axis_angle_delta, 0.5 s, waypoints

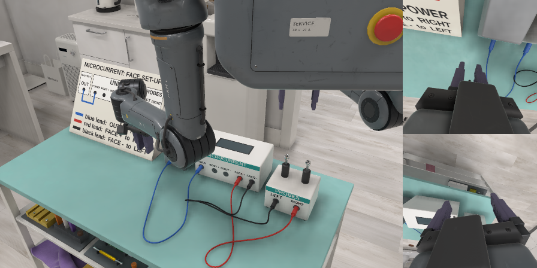R 501 -64 974, 0 0 -100, 0 -100 0, 94. L 354 423 893, 8 -4 -100, -46 -89 0, 26. Base. Camera -560 128 1549, 83 10 -55, 10 -99 -4

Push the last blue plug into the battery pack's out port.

right position: 0.0 0.0 -0.1
left position: -0.6 4.2 2.4; rotation: -0.51 0.64 0.58 0.7
base: 0.0 0.0 -0.1
